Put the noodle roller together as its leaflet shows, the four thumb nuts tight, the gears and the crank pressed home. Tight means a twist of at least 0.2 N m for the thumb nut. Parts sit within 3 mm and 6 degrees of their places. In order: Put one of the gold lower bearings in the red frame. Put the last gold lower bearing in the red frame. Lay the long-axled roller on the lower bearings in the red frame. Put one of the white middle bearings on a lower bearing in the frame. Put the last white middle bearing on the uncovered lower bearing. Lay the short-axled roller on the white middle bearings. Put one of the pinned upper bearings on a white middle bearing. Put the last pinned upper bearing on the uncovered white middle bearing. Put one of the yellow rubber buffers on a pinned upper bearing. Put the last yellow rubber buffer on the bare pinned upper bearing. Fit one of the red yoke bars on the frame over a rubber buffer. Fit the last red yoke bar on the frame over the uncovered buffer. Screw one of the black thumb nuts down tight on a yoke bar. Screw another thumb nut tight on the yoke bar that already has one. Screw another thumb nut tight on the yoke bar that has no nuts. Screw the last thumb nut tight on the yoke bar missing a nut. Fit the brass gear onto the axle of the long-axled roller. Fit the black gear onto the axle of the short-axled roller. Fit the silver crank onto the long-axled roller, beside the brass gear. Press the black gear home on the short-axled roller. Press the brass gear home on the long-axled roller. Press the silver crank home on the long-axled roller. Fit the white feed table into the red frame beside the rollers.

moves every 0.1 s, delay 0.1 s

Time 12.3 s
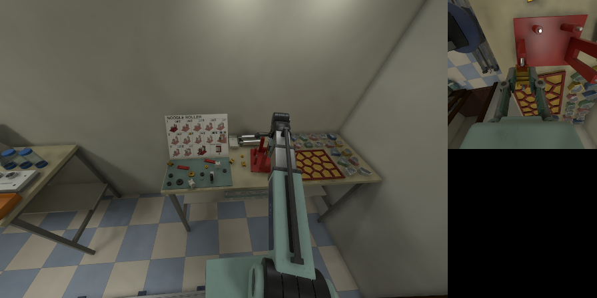C544 R568659404500600499511501599024e564606379

R501505499
R501506499
R500507500
R500507500
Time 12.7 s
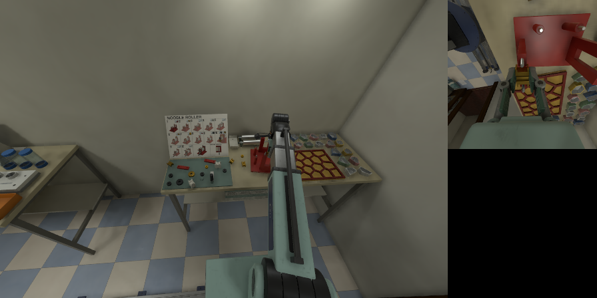C544 R568661403501600498511502599024e564607379

R500506500
R500505500
R500503500
R500502500
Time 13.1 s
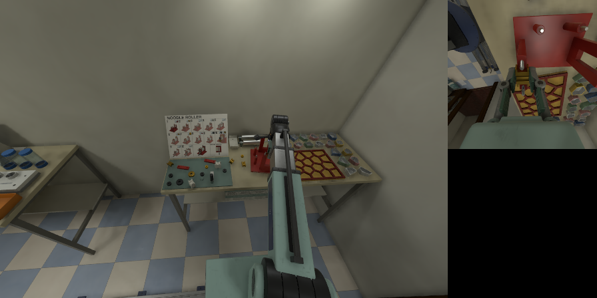C544 R568662403501600498511502599024e564609379

hold
hold
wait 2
R500502500
R500504501
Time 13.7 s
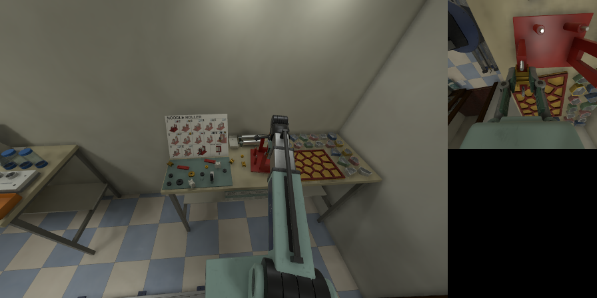C544 R568663404501600498511502599024e564609379

R500508501
R500510501
R500514500
R500516500
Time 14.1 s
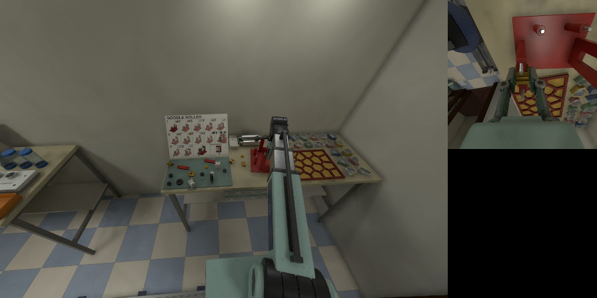C544 R568665404501600498511502599024e564611379

R500519500
R500520500
R500520499
R500520499
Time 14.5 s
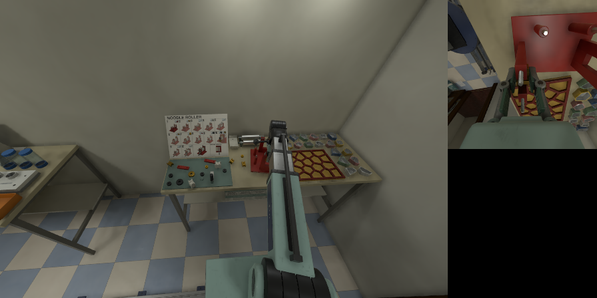C544 R568671404501600498511502599024e564616379

R500519500
R500516500
R499513501
R499509501
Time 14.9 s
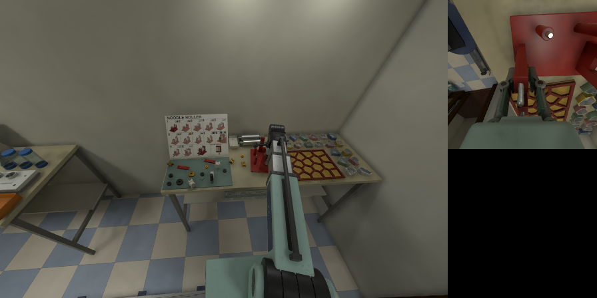C544 R568678404501600498511502599024e564622379

hold
R500502500
hold
hold
hold
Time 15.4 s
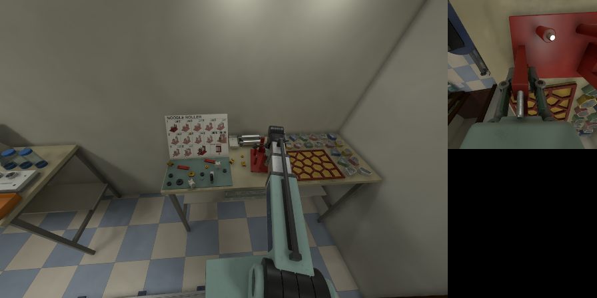C544 R568679404501600498511502599024e563623379

R500500500500500500515
R500500500500500500511
hold
hold
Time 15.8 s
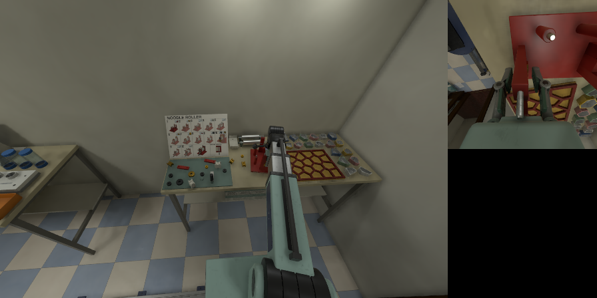C544 R568679404501600498511502599039e563623379

hold
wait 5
R500494500
R500488500
R500478500
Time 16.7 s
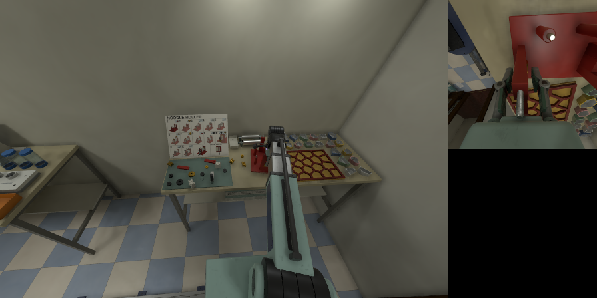C544 R568678404501600498511502599035e563622379

R499470500
R499461500
R499454500
R500450499
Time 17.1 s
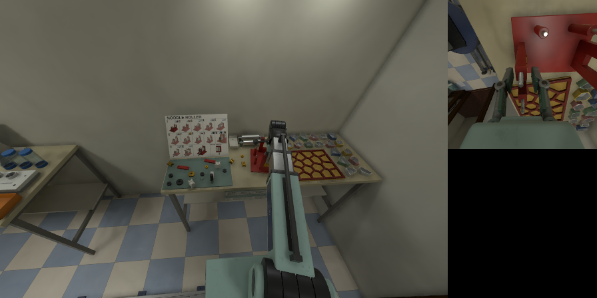C544 R568669404501600498511502599035e563616379

R498450499500499500505
R484460503500493500500
R468474508500486501504
R456489512501480502500
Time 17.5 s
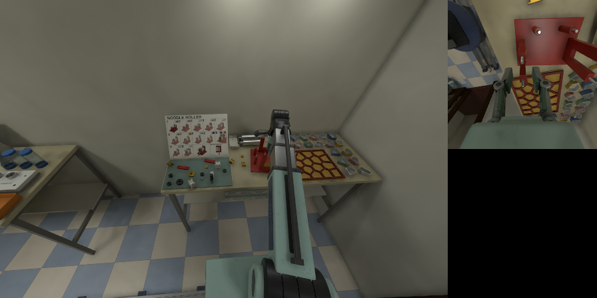C544 R566654404501600499507501600040e562603379

R452500513502477503500
R457509513504477505500
R461516514505477506500
R465519515505477507500
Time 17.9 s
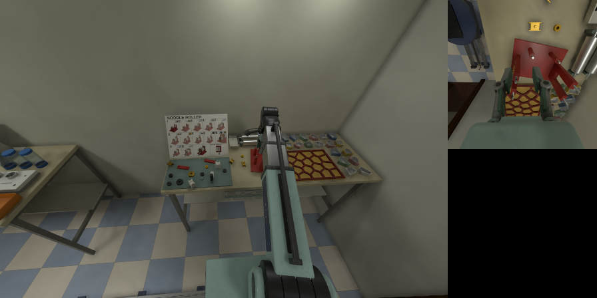C544 R552654408498600501484499599039e552601382

R465520515505477507500
R465520515505477507500
R466520514506477507500
R466520514506477507500
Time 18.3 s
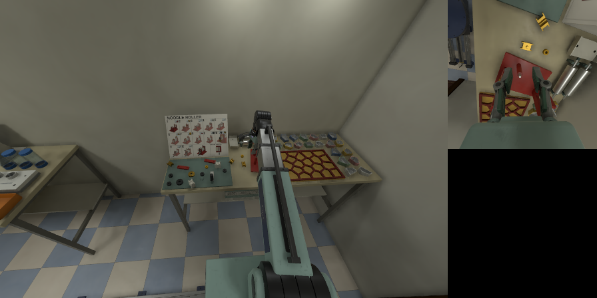C544 R541660413490599504460492591039e547607384

R466520514506477507500
R466520514506477507500
R467521514505477507500
R470529512505477507500
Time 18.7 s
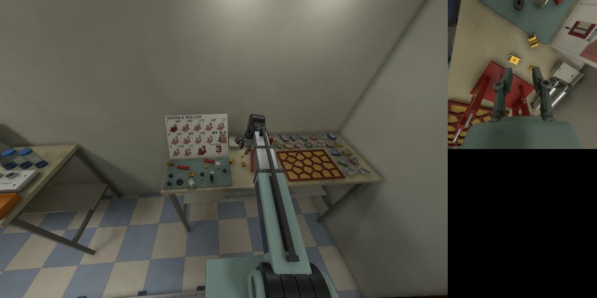C544 R530666417481598507440483578039e542613387

R473536510505478507500
R478540508505480506500
R482538506505482506500
R486531505504486504500
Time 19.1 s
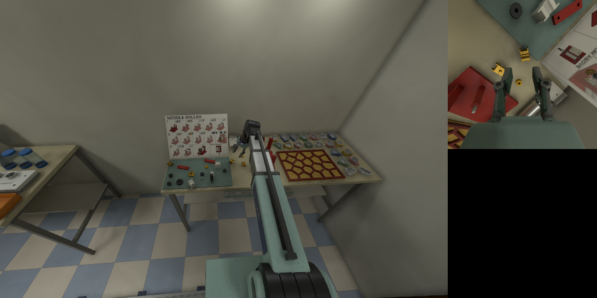C544 R522677420473596506425475561039e539622390

R489524504503489504500
R493514503
hold
hold
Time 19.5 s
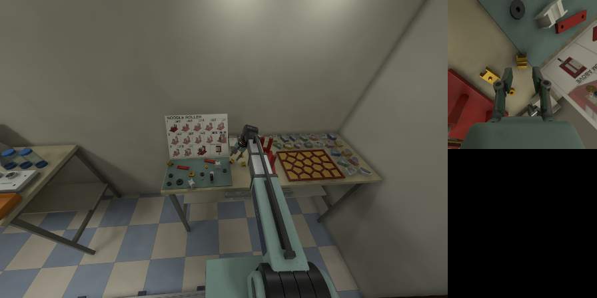C544 R518685421468595506419470551039e538630392

R500501500
hold
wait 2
R499503500500500500503
R498506499500499500496
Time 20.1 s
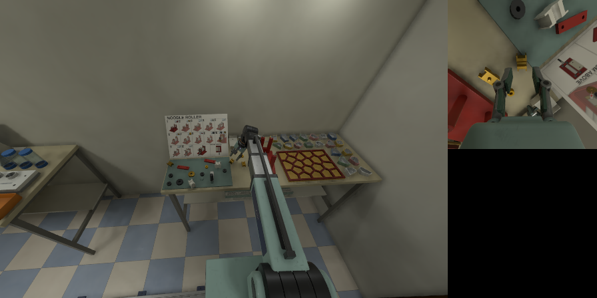C544 R518685421468595506419469551039e538631392

R497512499
R496516498499499500495
R494521499
R493522500
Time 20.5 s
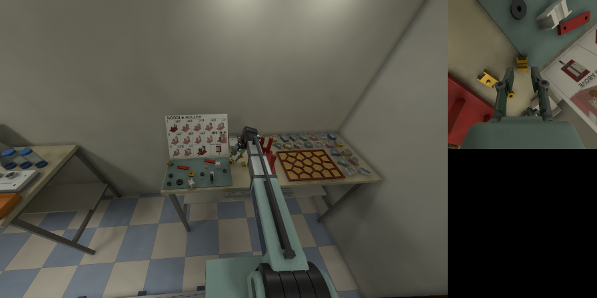C544 R517688421468595506419470550033e538633392

R493520501
R494517501
R495513500
R497510500
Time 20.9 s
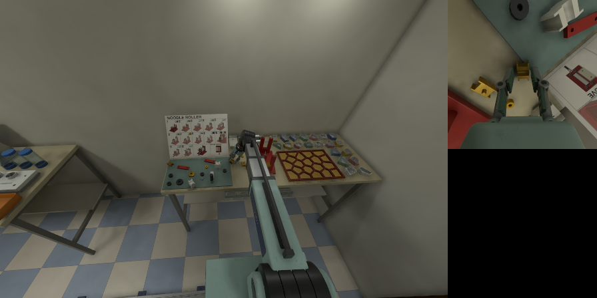C544 R515694421468595505419470550033e536638393

R498506500
hold
hold
R499502500500499500480
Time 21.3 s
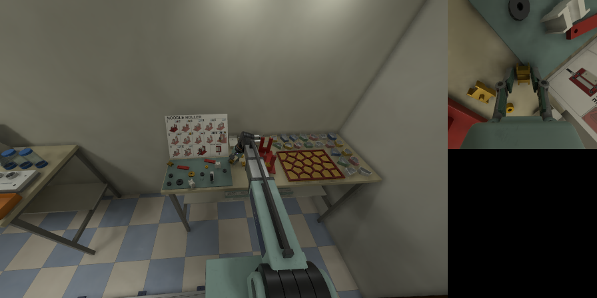C544 R514696421468595505419470550033e535640393

hold
hold
R500502500500500501500
hold
hold
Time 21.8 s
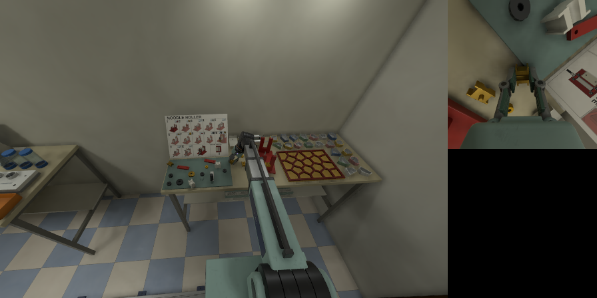C544 R514697421468595505418470549024e535640393

hold
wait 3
R502495500
R504488500
R509477500
